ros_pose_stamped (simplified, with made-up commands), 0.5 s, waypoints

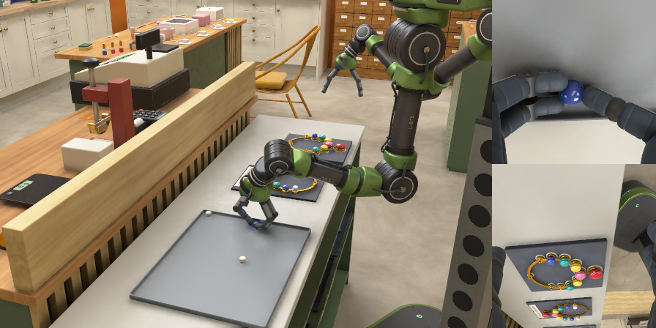R 700 -230 992, -14 22 -97, -84 -54 0, 126, tips 0 -75 146, 12 74 147, -12 74 147. L 307 544 827, -2 -1 -100, 92 39 -2, 12, tips 0 15 129, 12 -14 131, -12 -15 131. Base. Camera -711 1380 1608, 72 -57 -41, -62 -79 0
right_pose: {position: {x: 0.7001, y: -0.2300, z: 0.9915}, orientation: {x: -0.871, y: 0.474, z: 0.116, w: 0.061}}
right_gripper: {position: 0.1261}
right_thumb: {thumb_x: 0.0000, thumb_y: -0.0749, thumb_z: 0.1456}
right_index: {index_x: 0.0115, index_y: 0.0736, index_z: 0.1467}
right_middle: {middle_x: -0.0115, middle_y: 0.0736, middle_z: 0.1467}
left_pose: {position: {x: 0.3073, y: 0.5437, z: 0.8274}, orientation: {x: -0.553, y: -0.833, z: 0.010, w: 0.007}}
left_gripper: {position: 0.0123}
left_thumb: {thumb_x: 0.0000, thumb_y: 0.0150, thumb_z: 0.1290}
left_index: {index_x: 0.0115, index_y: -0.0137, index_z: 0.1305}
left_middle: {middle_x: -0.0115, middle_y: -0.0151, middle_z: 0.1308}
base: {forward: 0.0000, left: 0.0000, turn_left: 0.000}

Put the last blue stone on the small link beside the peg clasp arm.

right_pose: {position: {x: 0.6997, y: -0.2303, z: 0.9919}, orientation: {x: -0.871, y: 0.474, z: 0.116, w: 0.062}}
left_pose: {position: {x: 0.2239, y: 0.5095, z: 0.8311}, orientation: {x: -0.502, y: -0.865, z: 0.010, w: 0.004}}
left_gripper: {position: 0.0000}
left_thumb: {thumb_x: 0.0000, thumb_y: 0.0125, thumb_z: 0.1280}
left_index: {index_x: 0.0115, index_y: -0.0126, index_z: 0.1305}
left_middle: {middle_x: -0.0115, middle_y: -0.0121, middle_z: 0.1296}
base: {forward: 0.0001, left: -0.0001, turn_left: 0.000}
